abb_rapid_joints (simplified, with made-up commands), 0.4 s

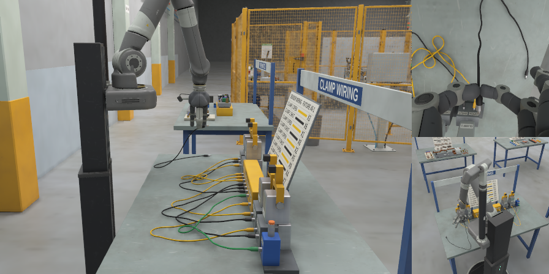R joints -18 23 -3 142 9 18 -84, 371 94 1053, -1 4 -100, 15 99 3, 0, tips 0 -13 158, 30 94 176, 0 8 160, -30 102 174. Torso joints 972. Base. Camera 60 -1640 1409, 19 96 -22, 98 -19 0
MoveAbsJ [-18.0,22.7,-3.2,142.5,8.7,17.6,-83.5], v10, fine, tool0;
g_MoveTo 0.0;
Set_thumb [0.0,-12.8,157.7];
Set_index [30.3,94.5,176.3];
Set_middle [0.0,8.4,160.4];
Set_ring [-30.3,101.8,173.5];
Set_torso [972.0];
Set_base [0.0,0.0,0.0];

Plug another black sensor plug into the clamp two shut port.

MoveAbsJ [3.6,31.8,4.6,140.1,23.0,11.0,-109.3], v300, fine, tool0;
g_MoveTo 0.1;
Set_thumb [0.0,-8.0,154.9];
Set_index [30.3,94.6,176.2];
Set_middle [0.0,1.0,156.0];
Set_ring [-30.3,97.1,175.0];
